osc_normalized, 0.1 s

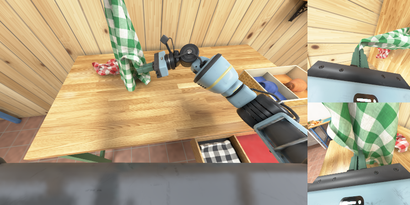R 584 62 956, 1 95 -31, 100 -1 0, 2. L 613 152 1292, 87 0 -50, -50 0 -87, 2. Base. Head 0 55. Camera 203 0 1248, 57 0 -82, 0 -100 0

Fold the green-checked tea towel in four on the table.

[0.000, -0.011, -0.013, 0.000, 0.000, 0.000, 0.97, 0.000, 0.000, 0.000, 0.000, 0.000, 0.000, 1.00, 0.000, 0.000, 0.000, 0.000, 0.000]
